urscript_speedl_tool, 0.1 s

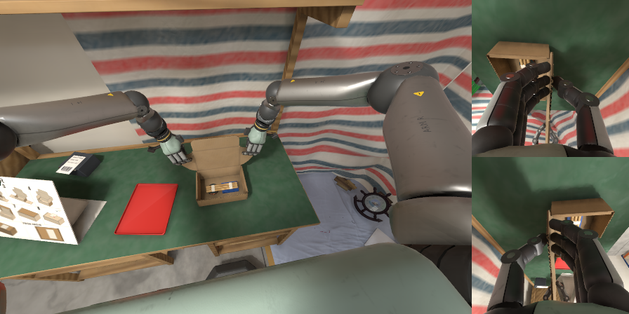R 59 557 501, -28 96 -2, 16 2 -99, 0, tips 0 -11 146, 23 7 147, 0 7 147, -23 7 148. L -231 555 453, 27 96 7, -16 -3 99, 0, tips 0 11 145, 23 -9 147, 0 -7 147, -23 -7 148. Base. Head -10 50. Camera 1483, 0 77 64, 100 0 0

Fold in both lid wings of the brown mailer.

speedl(in_tool([0.000, 0.000, 0.000, 0.00, 0.00, 0.00]), a=5) # right
rq_move(255) # right
set_thumb([0.000, 0.049, -0.028]) # right
set_index([0.000, -0.033, -0.010]) # right
set_middle([0.000, -0.025, -0.010]) # right
set_ring([0.000, -0.033, -0.010]) # right
speedl(in_tool([0.000, 0.000, 0.000, 0.00, 0.00, 0.00]), a=5) # left
rq_move(255) # left
set_thumb([0.000, -0.033, -0.006]) # left
set_index([0.000, -0.036, -0.009]) # left
set_middle([0.000, 0.017, 0.001]) # left
set_ring([0.000, 0.026, 0.003]) # left
set_base([0.000, 0.000, 0.00])
set_head([0.00, 0.00])
